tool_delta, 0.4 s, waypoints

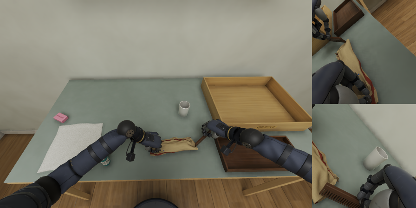R 256 614 332, -10 98 16, -53 -19 83, 0, tips 13 47 120, 21 53 122, 7 56 124, -10 43 56, -22 42 51. L -11 658 265, 0 100 0, -100 0 -6, 0, tips 16 -41 122, 17 -55 124, 6 -45 63, -11 -43 56, -22 -41 51. Base. Head 0 49. Camera 674, 0 75 66, 100 0 0

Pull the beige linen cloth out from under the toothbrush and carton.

R496492504508504471500t507524486i500490496m498486492r500500500l500500500 L499506500t501492497i502510496m500500500r500500500l500500500 B500500500
